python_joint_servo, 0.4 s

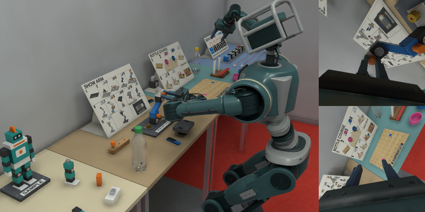R joints 124 74 -82 104 -100 106 78, 440 -443 405, 52 -25 -82, -74 -61 -29, 58. L joints 75 14 -104 104 -19 -94 132, 551 -5 172, 100 1 1, 0 87 -49, 21. Torso joints 274. Base. Camera -256 1430 861, 46 -78 -42, -86 -51 0
right.servo_j([2.171, 1.296, -1.433, 1.811, -1.744, 1.853, 1.359])
right.gripper.move(0.058)
left.servo_j([1.301, 0.246, -1.809, 1.811, -0.324, -1.640, 2.311])
left.gripper.move(0.021)
torso.move(0.274)
base.move(0.000, 0.000, 0.000)

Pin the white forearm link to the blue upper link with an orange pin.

left.servo_j([1.301, 0.245, -1.808, 1.806, -0.323, -1.636, 2.310])
left.gripper.move(0.036)
